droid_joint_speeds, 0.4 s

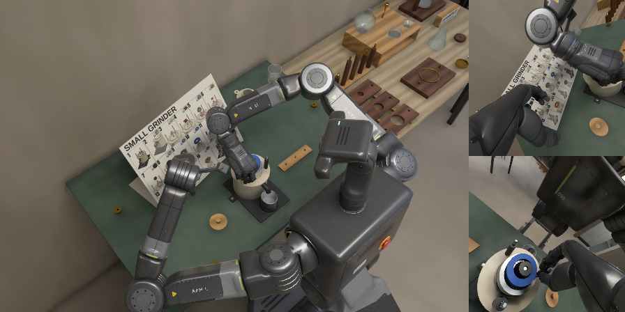R joints 119 -1 -113 77 -28 92 60, 363 47 956, -1 0 -100, -100 -7 1, 4, tips 16 36 124, 24 54 125, 6 57 125, -10 43 56, -22 42 51. L joints 77 59 -35 125 85 -95 29, 409 223 1052, 0 0 -100, -86 50 0, 68, tips 15 -5 124, 24 -88 125, 6 -88 125, -10 -40 66, -21 -39 60. Torso joints 229. Base. Camera -160 529 2078, 44 -37 -82, -65 -76 -1

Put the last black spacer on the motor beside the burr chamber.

[0.00, -0.01, 0.00, -0.02, 0.00, 0.02, -0.02, 0.94, -0.004, -0.030, 0.008, 0.004, 0.019, 0.005, 0.000, 0.016, 0.007, 0.000, 0.000, 0.000, 0.000, 0.000, 0.000, 0.00, 0.00, 0.00, 0.00, 0.00, 0.00, 0.00, 0.29, 0.000, 0.000, 0.000, 0.000, 0.000, 0.000, 0.000, 0.000, 0.000, 0.000, 0.000, 0.000, 0.000, 0.000, 0.000, 0.000, 0.000, 0.000, 0.000]
